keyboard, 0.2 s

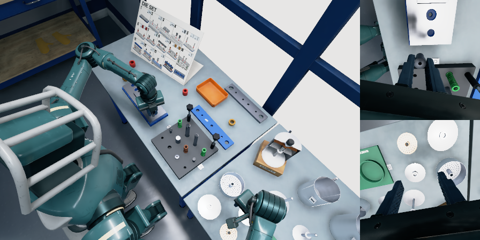R 218 752 59, 0 100 0, -60 0 80, 62. L -122 842 495, 0 100 0, 93 0 37, 20. Base. Camera 1808, 0 88 48, 100 -1 0

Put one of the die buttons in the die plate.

L> a26 f2 w49 q5 x20
